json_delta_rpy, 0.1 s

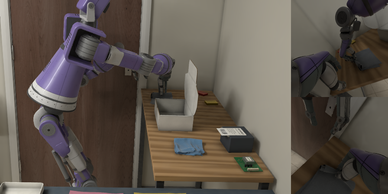R 529 167 35, -2 -16 -99, 17 97 -16, 0, tips 14 37 125, 20 52 126, 4 51 125, -13 47 122. L 420 236 115, 21 0 -98, -98 0 -21, 42, tips 15 -19 125, 21 -75 126, 4 -75 125, -13 -76 121. Base. Camera -145 -1826 748, 26 91 -33, 96 -26 6

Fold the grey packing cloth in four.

{"right": {"position": {"x": 0.5, "y": 1.3, "z": 0.9}, "rotation": {"roll": 1.1, "pitch": 0.0, "yaw": 0.0}, "thumb": {"thumb_x": -0.7, "thumb_y": -2.5, "thumb_z": 1.1}, "index": {"index_x": 0.6, "index_y": 2.2, "index_z": 1.0}, "middle": {"middle_x": 0.0, "middle_y": 1.4, "middle_z": 0.1}, "ring": {"ring_x": 0.0, "ring_y": 2.7, "ring_z": 0.1}}}
